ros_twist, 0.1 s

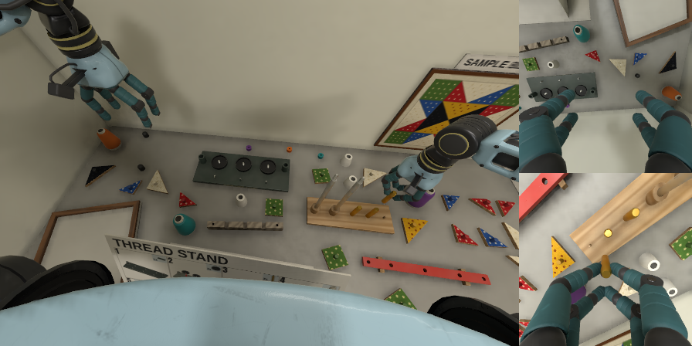R 403 -354 112, -1 0 -100, 61 79 0, 7, tips 19 -11 131, 19 12 131, -19 4 130, -19 -6 130. L 434 315 313, 0 0 -100, 13 99 0, 80, tips 18 48 131, 19 -48 131, -19 -49 131, -19 48 131. Base. Head 5 59. Camera 120 5 622, 51 4 -86, 9 -100 0

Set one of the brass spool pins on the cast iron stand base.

right_twist: {linear: {x: 0.138, y: 0.087, z: -0.003}, angular: {x: -0.01, y: -0.01, z: 0.56}}
right_gripper: {position: 0.000}
right_thumb: {thumb_x: 0.000, thumb_y: 0.000, thumb_z: 0.000}
right_index: {index_x: 0.000, index_y: 0.000, index_z: 0.000}
right_middle: {middle_x: 0.000, middle_y: 0.000, middle_z: 0.000}
right_ring: {ring_x: 0.000, ring_y: 0.000, ring_z: 0.000}
left_twist: {linear: {x: 0.000, y: 0.000, z: 0.000}, angular: {x: 0.00, y: 0.00, z: 0.00}}
left_gripper: {position: 0.081}
left_thumb: {thumb_x: 0.000, thumb_y: 0.000, thumb_z: 0.000}
left_index: {index_x: 0.000, index_y: 0.000, index_z: 0.000}
left_middle: {middle_x: 0.000, middle_y: 0.000, middle_z: 0.000}
left_ring: {ring_x: 0.000, ring_y: 0.000, ring_z: 0.000}
cmd_vel: {linear: {x: 0.000, y: 0.000}, angular: {z: 0.00}}
head: {pan: 0.00, tilt: 0.00}
